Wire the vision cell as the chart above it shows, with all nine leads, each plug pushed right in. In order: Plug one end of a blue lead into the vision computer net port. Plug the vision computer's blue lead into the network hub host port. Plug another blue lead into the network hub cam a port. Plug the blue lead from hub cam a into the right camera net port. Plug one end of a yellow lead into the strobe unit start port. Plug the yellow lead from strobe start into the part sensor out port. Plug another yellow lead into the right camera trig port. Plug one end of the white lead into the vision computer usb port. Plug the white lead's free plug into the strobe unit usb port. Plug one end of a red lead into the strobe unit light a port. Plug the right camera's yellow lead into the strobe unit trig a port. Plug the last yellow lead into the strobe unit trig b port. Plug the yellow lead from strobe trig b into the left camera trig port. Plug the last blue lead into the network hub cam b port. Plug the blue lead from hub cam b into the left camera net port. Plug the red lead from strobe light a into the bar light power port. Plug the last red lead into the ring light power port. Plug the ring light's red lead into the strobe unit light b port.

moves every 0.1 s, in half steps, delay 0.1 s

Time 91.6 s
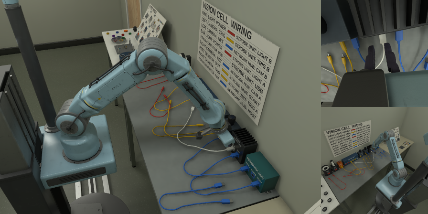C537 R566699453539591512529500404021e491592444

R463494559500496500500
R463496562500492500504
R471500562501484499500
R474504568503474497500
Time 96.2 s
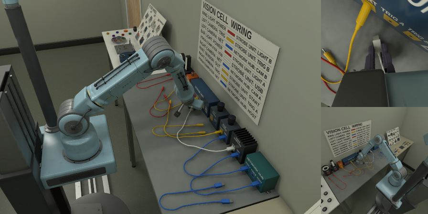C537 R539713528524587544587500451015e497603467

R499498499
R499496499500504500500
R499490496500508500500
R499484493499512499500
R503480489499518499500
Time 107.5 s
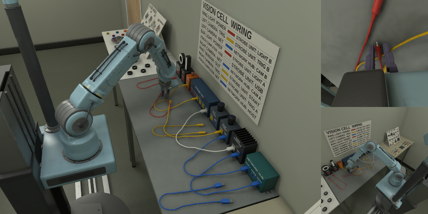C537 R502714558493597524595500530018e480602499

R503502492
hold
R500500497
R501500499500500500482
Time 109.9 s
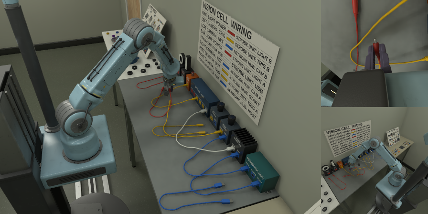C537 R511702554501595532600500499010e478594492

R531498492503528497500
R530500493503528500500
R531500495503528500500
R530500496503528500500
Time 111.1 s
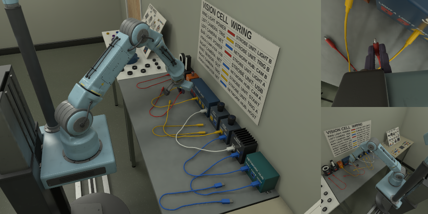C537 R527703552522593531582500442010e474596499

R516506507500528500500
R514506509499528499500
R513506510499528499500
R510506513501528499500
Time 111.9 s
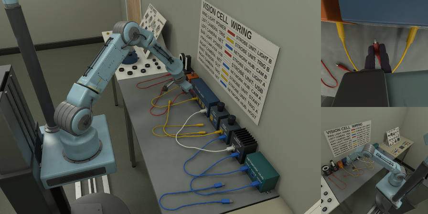C537 R533706556533592519551500414010e464603514

R507508510500526497500
R507506507500524500500
R506504506500520500500
R506502506500514500500
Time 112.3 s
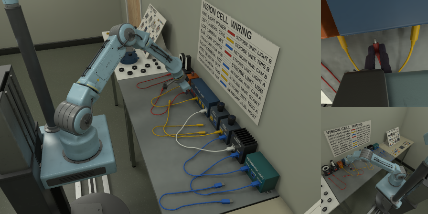C537 R534707558537592513533499406010e459609522

R507504507500508500500
R508504506
R507500504
R504498501
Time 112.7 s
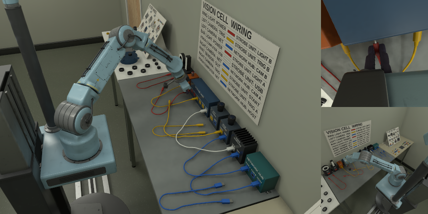C537 R536708559538592511528499404010e458612525

hold
hold
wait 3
R503502500
R506502500501500501500
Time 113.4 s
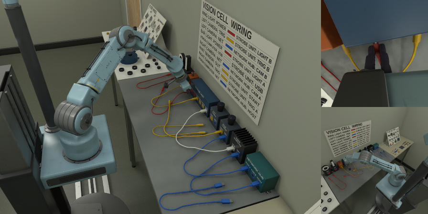C537 R536708559538592511529499404010e458612525

R507500501
R507498501
R504500501
R504502501e496508507
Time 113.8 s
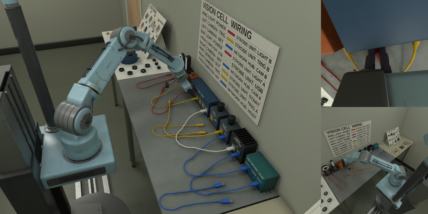C537 R537708560537592511528500404010e459613524

R506500503
R508500503
R511500503
R511500503
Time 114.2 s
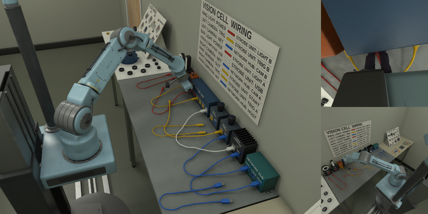C537 R538708560537592511528500404010e459615525

R513500504
R514500506
R516500504
R513500504
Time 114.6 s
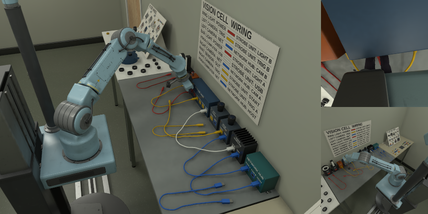C537 R540708560537592511528500404010e460616525

R511500503
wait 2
R508500503
R507500501
R503500500
R500500500
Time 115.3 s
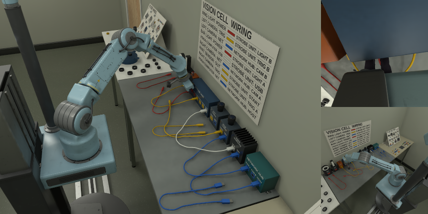C537 R540708560536592511528500404010e460615525

hold
hold
R500500500500500500514
R501500501500500500506
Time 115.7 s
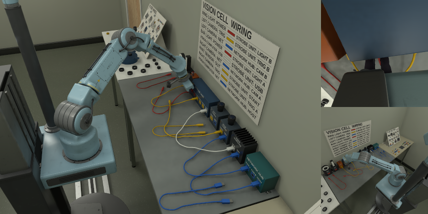C537 R540708560537592511528500404011e460615525

hold
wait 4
R497498500
R496492499
R494482497
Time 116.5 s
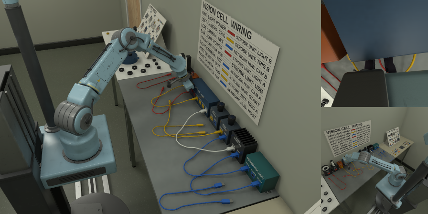C537 R539708560537592511529500404016e459615525

R493478496
R487478493500496500500
R483484491497492500500
R484488493496484501500
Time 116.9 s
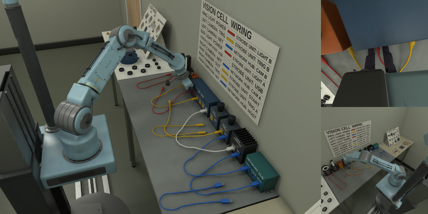C537 R537703559537592512530500405016e457610524

R487496496497478503500
R487498493497474503500
R483500491496472504500
R482500490496472504500
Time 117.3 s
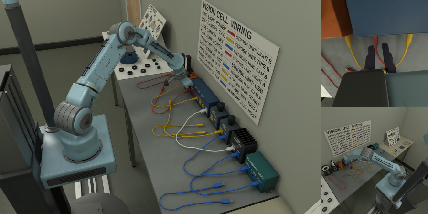C537 R535702558534593515544498410016e459606520

R483502489496474504500
R483502489496474501500
R482502490496472501500
R482500490496472504500
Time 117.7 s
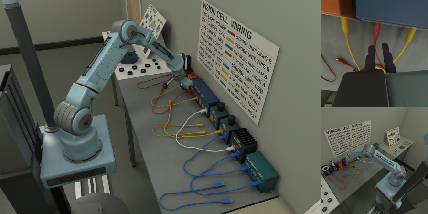C537 R530703556528594518564496423016e464601513

R483500489496474504500
R482502490496474504500
R482502490496472504500
R485500490496472504500
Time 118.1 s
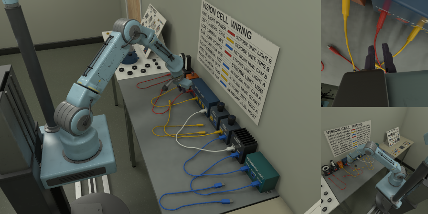C537 R526703553521596520578496438016e467598508

R485500490497472503504
R483502489497472503500
R483502486496474504500
R482500487496474504497
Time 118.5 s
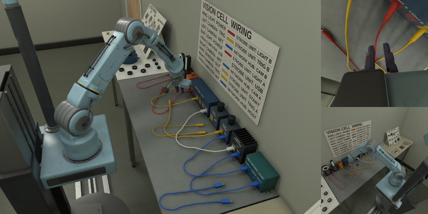C537 R522703551514597521590497456020e470596503

R483500489496472501500
R485502487494472503500
R485504487496472504500
R487502490496474504500
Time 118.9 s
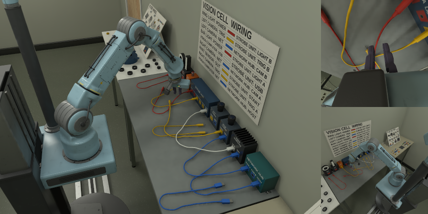C537 R519703548507598520597498476018e473595500

R487500490496474504500
R489502494497474503500
R487504493497476503500
R480510486497484503500
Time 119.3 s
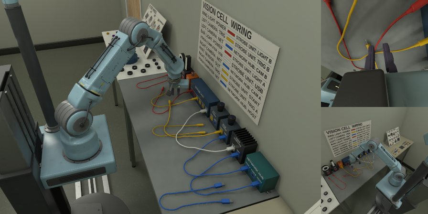C537 R516704547502598518600499493018e474595498

R472514480
R472514480500500500500
R479512484
R486510489
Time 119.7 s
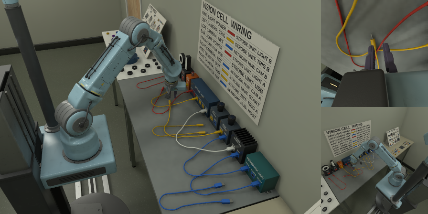C537 R511706543500598517600500500018e474594496

R492508494
hold
hold
R500500500
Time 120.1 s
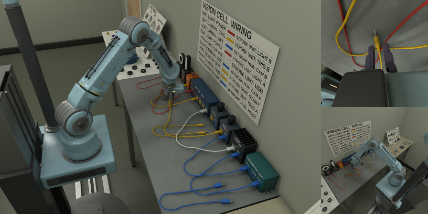C537 R509708541500598517600500500018e474594496

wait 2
R500502503
R500502506
R500504508501500499500
R499506513
R496508516503498500500
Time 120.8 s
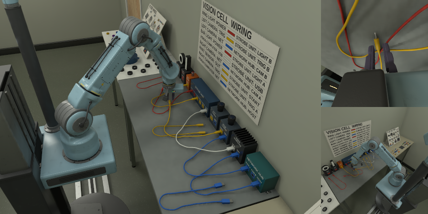C537 R509709543500598518600500500018e474594496

R497510517504498501500
R500512514503500500500
R500514511503500500500
R500516508
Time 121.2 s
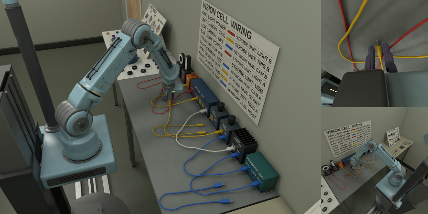C537 R509711546500598520600500501018e476596498

R501516501
R500512492
R500504483
R502502482
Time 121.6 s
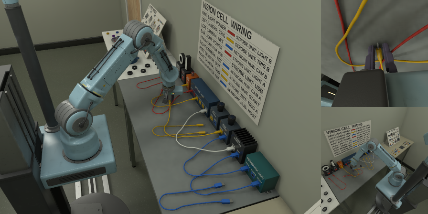C537 R509714546500598521600500501018e477598498

R500502483
R499502487
R500500492
hold
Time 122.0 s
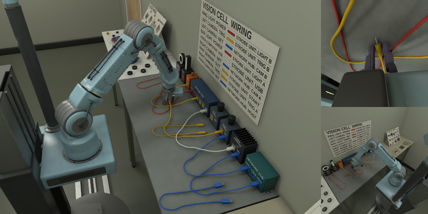C537 R509714543500598521600500501018e478598496

hold
R500500500500500500482
hold
hold
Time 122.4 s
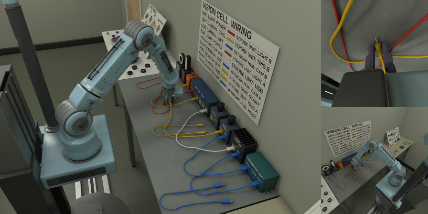C537 R509714542500598521600500501012e478597496

hold
hold
hold
hold
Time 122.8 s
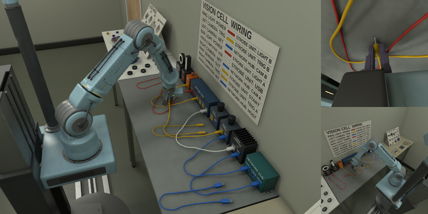C537 R509714542500598521600500501010e478597496

hold
R500500500500500500514
R500500500500500500504
hold
hold
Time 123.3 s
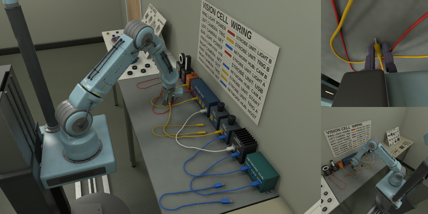C537 R509714542500598521600500501016e478597496

R499500499
R497500497
R499500496
R499500496
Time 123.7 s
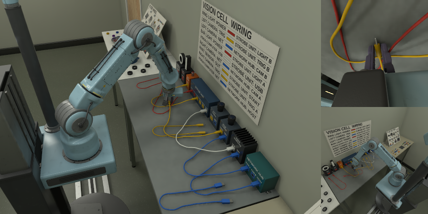C537 R508714542500598521600500501015e478597495

R499500496
R500500497
hold
R500500500500500500485
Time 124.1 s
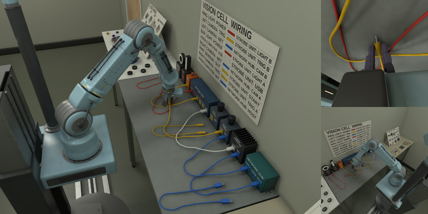C537 R508714541500598521600500501014e479597495

hold
hold
hold
hold
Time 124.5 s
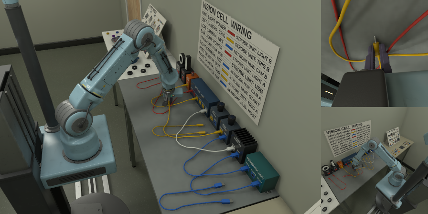C537 R508714541500598521600500501011e478597495

hold
hold
hold
R501496499
R501492499500502500500
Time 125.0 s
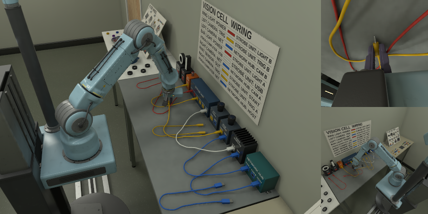C537 R508714541500598521600500501010e478597495

R501486499501504499500
R503480500501506499500
R506472497500508500500
R510466496501510501500
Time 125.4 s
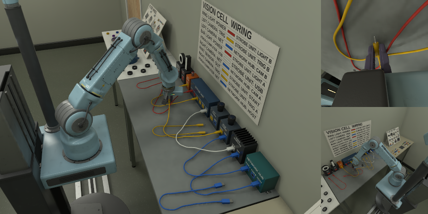C537 R509710541501598521600500497010e477595494

R517466492503514500500e484480493
R521472490503518500500
R521482493501522499500
R521490493501526499500
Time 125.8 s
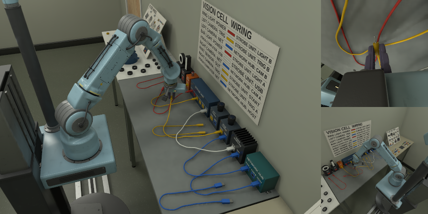C537 R513703539504597523599500483010e473590492

R523496492501528499500
R527498490501528499500
R530498487501526499500
R530500487501526499500
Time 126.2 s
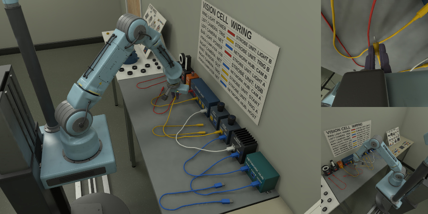C537 R519703537510597523593499463010e473590493

R530500487501528499500
R530498490503528500500
R530498490503528500500
R530502490501528499500
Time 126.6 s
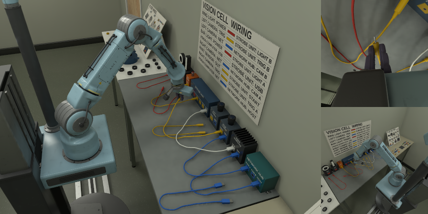C537 R525702534515597522583500444010e473591494

R527502493501526499500
R526502492501526499500
R526502492501528499500
R525504494501528499500
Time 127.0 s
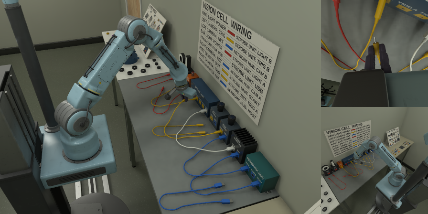C537 R530703533519596520572500430010e473593496

R525506494500528500500
R524508496500528500500
R521510499499528499500
R518510499499526499500
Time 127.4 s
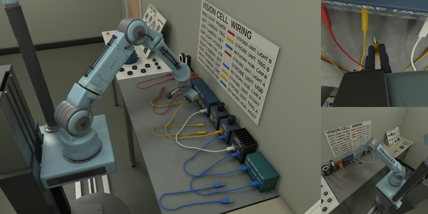C537 R536704531523596515555500417010e472596501

R518510499501526499500
R518510499501526499500
R514506500500524500500
R510506499500520500500
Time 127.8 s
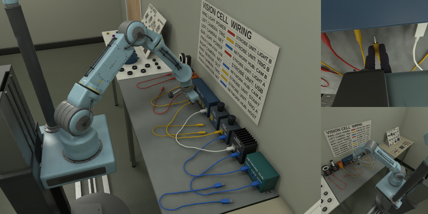C537 R540706531527596511538500407010e471600506

R513506499500514500500
R514504500500508500500
R510504501
R507500501
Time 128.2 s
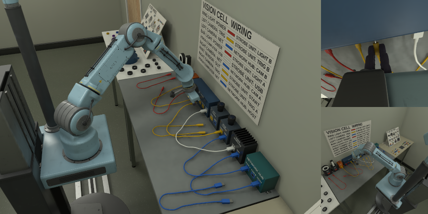C537 R542708531527596508529500404010e471603510

hold
R503500500
hold
hold
R501502501500502500500
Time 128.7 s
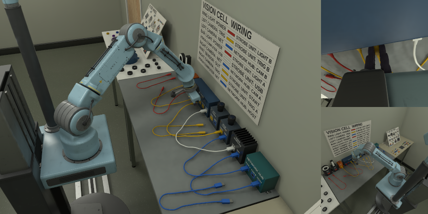C537 R543708531527596508529500404010e471604510

R503502503
R506502503
R504502501
R504500501
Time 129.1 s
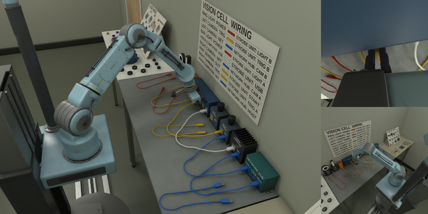C537 R544708532527596508528500404010e471605510

R506500503
R507500501
R508500503
R510500501
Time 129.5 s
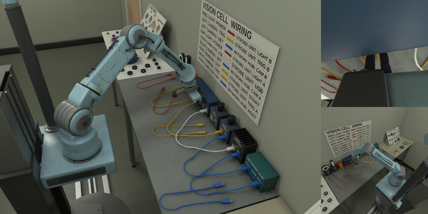C537 R545708532527596508528500404010e472605510

R510502501
R510502501
R510502504
R511502503
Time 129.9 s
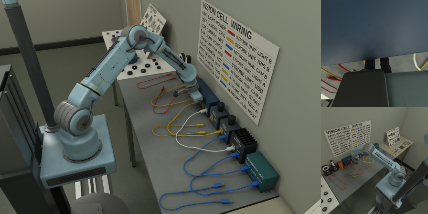C537 R546708533527596508528500404010e473606510

R513502504
R514502503
R516502504
hold
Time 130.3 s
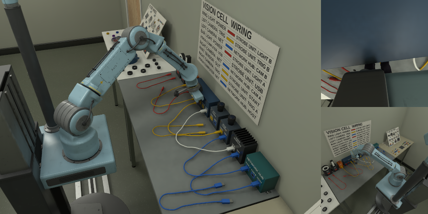C537 R547708533527596508528500404010e473607511

R511502503
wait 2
R507502501
R504502501
R501502499
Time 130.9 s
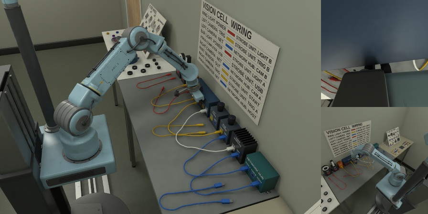C537 R548708533527596508528500404010e473608511

R499500499
hold
hold
R500502500500500500514
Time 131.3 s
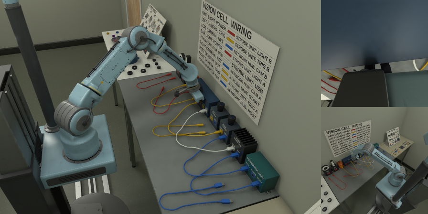C537 R548708533527596508528500404010e473607510

R500502500500500500507
R501502501
hold
hold
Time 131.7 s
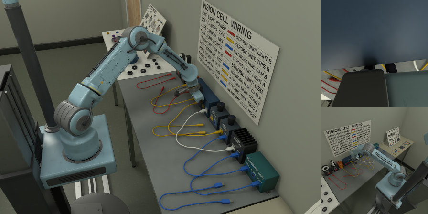C537 R548708533527596508528500404017e474607510

hold
R499496501
R497492500
R493484499
R492480494
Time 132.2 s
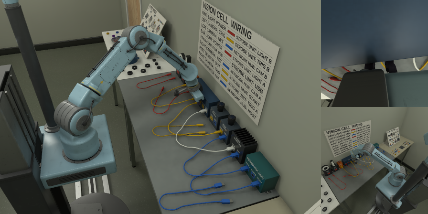C537 R547706533527596508528500404017e472606510

R492478486500504500500
R493480473500506500500
R497488458500510500500
R502496442500512500504
